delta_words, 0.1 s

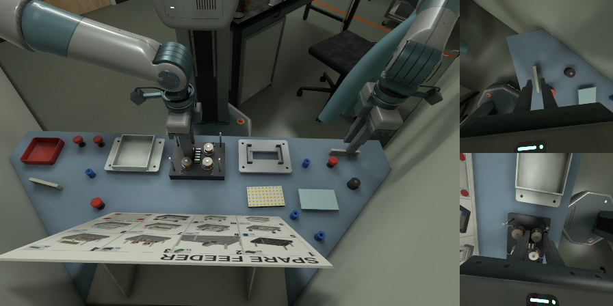R -103 532 378, 0 100 0, 1 0 100, 36. L 356 521 389, 0 100 0, -6 0 -100, 22. Base. Camera 578, 2 83 56, 100 -2 0

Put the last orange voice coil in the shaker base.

R right 0 tipaway 0 open 5 L down 19 B500500500
